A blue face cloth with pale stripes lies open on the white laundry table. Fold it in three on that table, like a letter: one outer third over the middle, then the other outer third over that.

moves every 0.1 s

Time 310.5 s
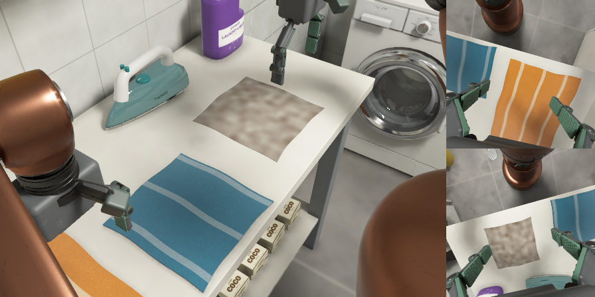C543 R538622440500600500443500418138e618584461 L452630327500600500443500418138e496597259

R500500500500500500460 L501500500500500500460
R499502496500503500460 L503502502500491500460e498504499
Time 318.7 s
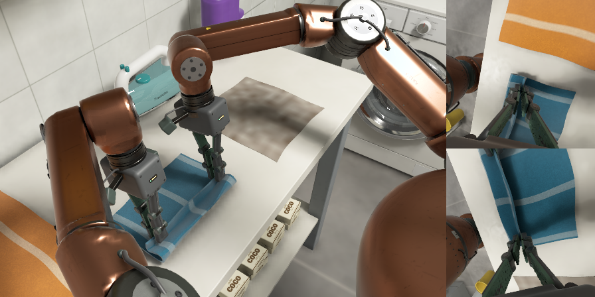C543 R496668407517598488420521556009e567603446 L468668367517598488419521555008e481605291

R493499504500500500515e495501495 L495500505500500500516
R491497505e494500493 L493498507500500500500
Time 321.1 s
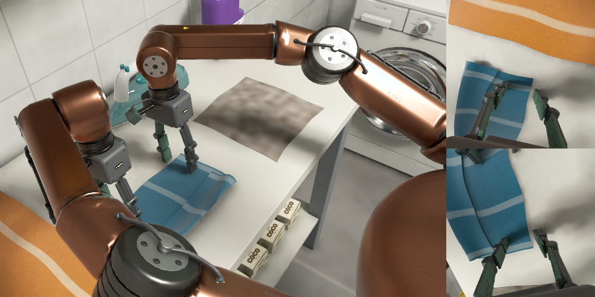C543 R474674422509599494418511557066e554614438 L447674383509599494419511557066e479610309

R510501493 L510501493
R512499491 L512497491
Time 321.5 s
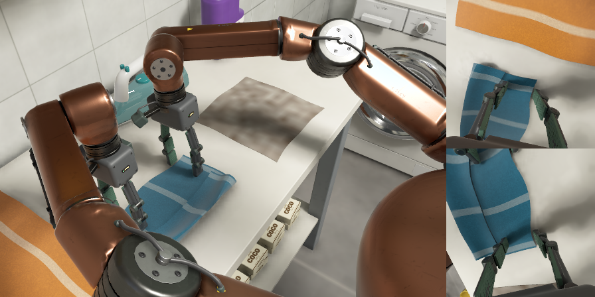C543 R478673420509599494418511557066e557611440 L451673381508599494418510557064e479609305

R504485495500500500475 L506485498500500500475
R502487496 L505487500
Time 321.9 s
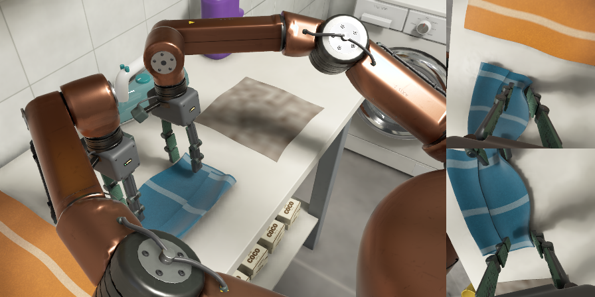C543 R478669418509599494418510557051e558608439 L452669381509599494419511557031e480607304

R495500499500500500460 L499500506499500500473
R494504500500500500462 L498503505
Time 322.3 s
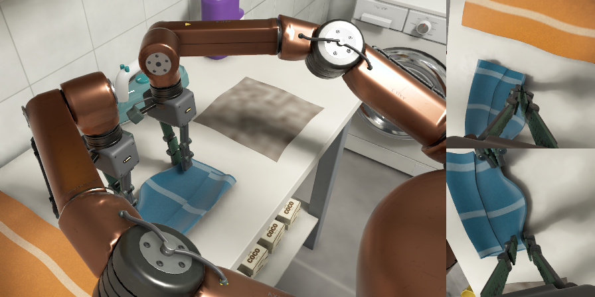C543 R476670419509599494418511557015e556610437 L451670383509599494419511557004e480608307

R497504502503500505500 L497504502504500505500
R499501500504500506500 L499502500504500506500
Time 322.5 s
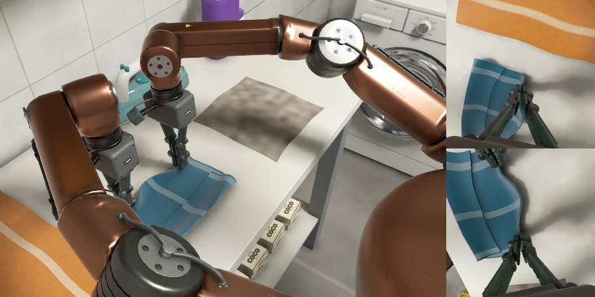C543 R475671419506600496418507557004e557610438 L451670384505600496418507557003e480608306

hold
R500500500
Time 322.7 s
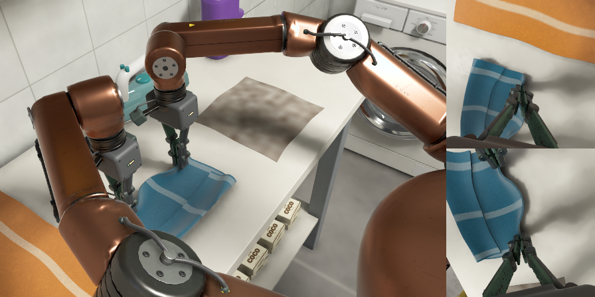C543 R475671419503600498418504557003e558608439 L451670383503600498418504557003e480607304

hold
hold
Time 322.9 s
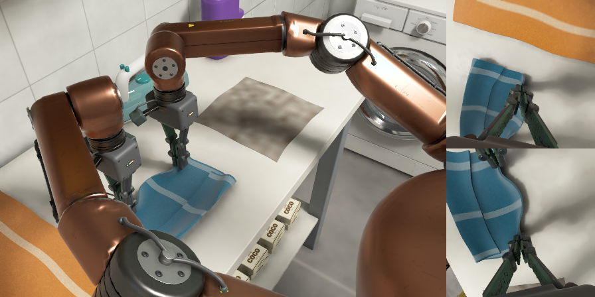C543 R475671419503600498418504557003e558608439 L451670384504600498418504557003e480607304

hold
R504490504503500504500 L499491495503500505500e504491485
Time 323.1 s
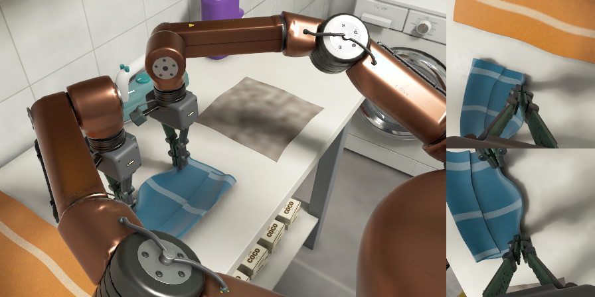C543 R475671419503600498418504557003e558608439 L451670384503600498418504557003e480607304

R510479505506500509500 L499480490507500509500e508483471
R518467499508500512500 L506468484509500512500e511480458
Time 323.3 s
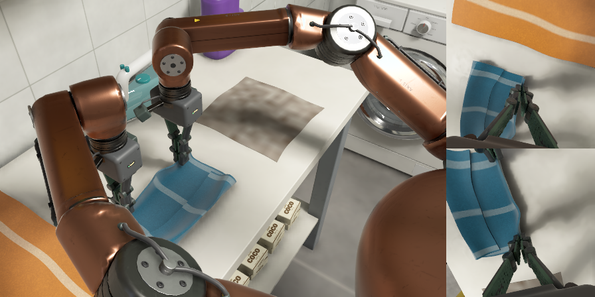C543 R477667420497600502418496557003e562604440 L450667382497600502418496557003e481605300

R524464490508500512500 L517465481508500511500e512482456
R527473484507500508500 L525472480506500509500e512486459
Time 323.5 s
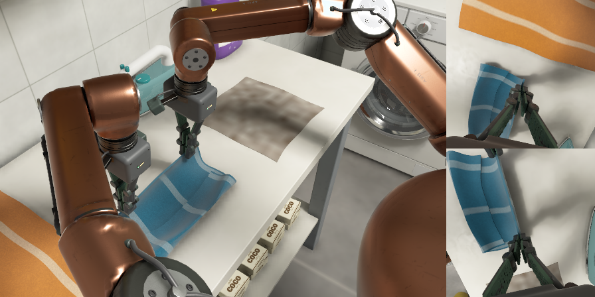C543 R481660418489599507419487557003e569597442 L454660378489599507419487557003e483601291

R530483480505500505500 L529483478504500506500e511490463
R531494479503500503500 L530494478503500504500
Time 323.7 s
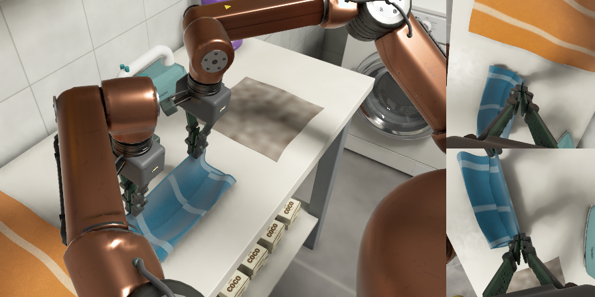C543 R487658414486599510419483556003e574591443 L459658374486598510419482556003e485599284

R530503479502500503500 L529503478502500502500
R525514483 L524514482501500502500
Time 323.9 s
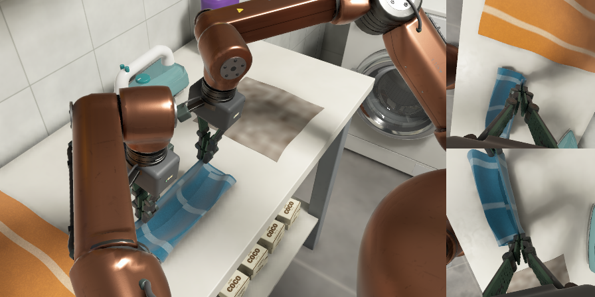C543 R492659411484598511419480556003e579588444 L464658371484598512420480556003e487599278

R519521487501500501500 L519521486
R512523493 L511523492
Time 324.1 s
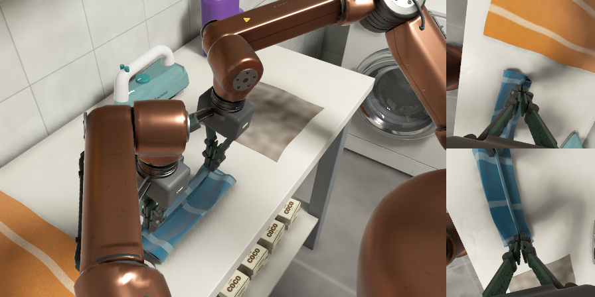C543 R495663408483598511420480556003e581587445 L467663368483598512420479556003e487600275

R506520496e500500500 L506520495500500500500
R503512499e499500499 L502512498
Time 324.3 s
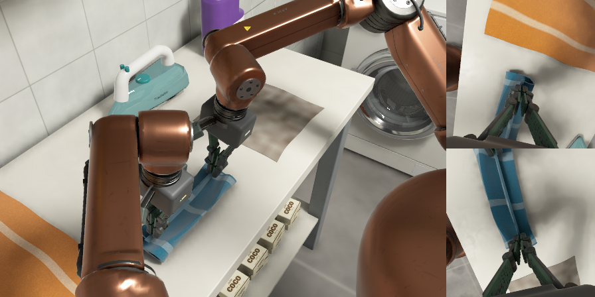C543 R496666408483598511420480556003e580588445 L468666368483598512420479556003e487601274

hold
hold
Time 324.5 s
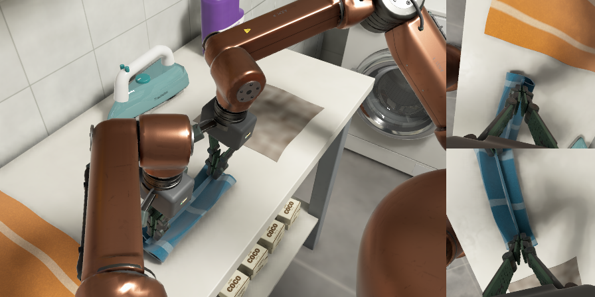C543 R496667408483598511419480556003e580588445 L468667368483598512420479556003e487602273

hold
R502500499 L502500499
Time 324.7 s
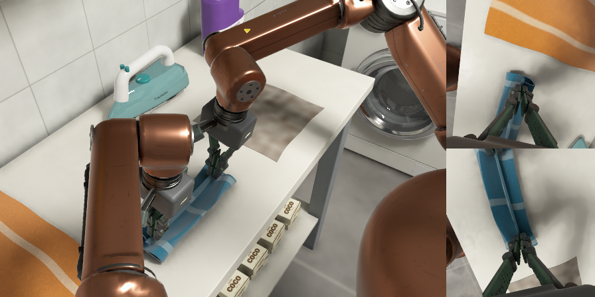C543 R496667408483598511419480556003e580588445 L468667368483598512420479556003e487602273

R504499497501500501511 L505499497500500500511
R506498495 L507498496
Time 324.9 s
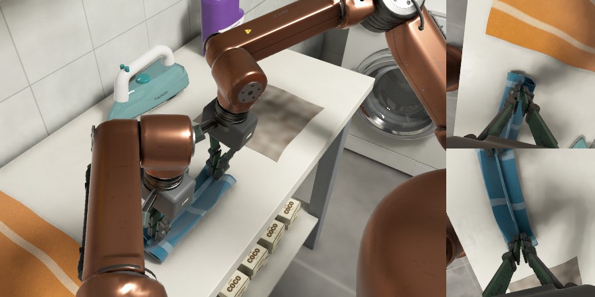C543 R497667407483598512420479556007e581588445 L469667367483598512420479556008e487602273

R507497494501500500518 L508497496500500500516
R509496492500500500500 L510496495
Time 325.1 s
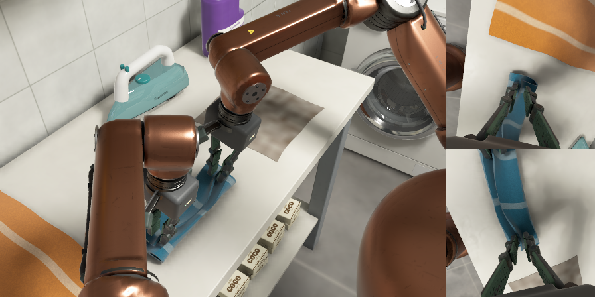C543 R498666406483598512420479556020e581587445 L471666367483598512420479556022e487602272

R512494490499500499521 L513493492499500500517
R515488488498500497500 L516488489498500498500
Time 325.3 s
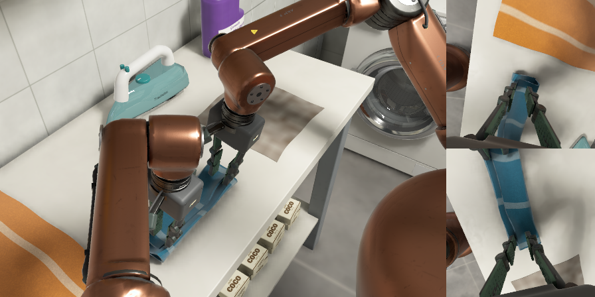C543 R500665404483598511420480556030e582586445 L473665365483598512420480556029e487601271

R517482487496500494536 L518482488496500494536
R513471490494500491500 L513472491493500491500e504490508
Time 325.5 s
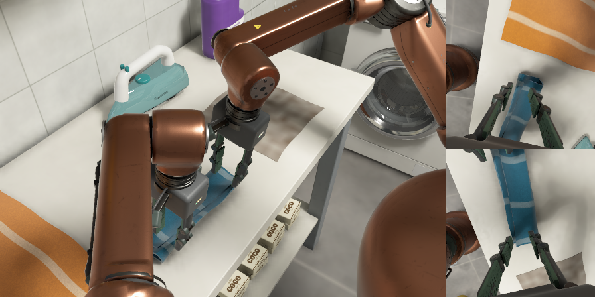C543 R503662402487599509419484556047e583585445 L476662363487599509419484556046e488601270

R507460495492500489534 L507460496492500489534e504486517
R501449502492500490500 L500448500492500490500e505483523
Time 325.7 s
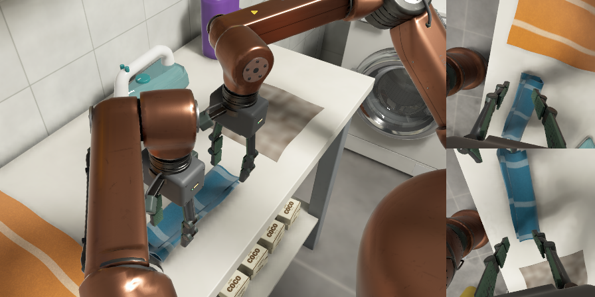C543 R504654402494600504418493557065e583585444 L477654362494600504418493557064e489599272

R499444506494500492528 L495444500494500492529e505483524
R499448507497500495500 L493448499496500495500
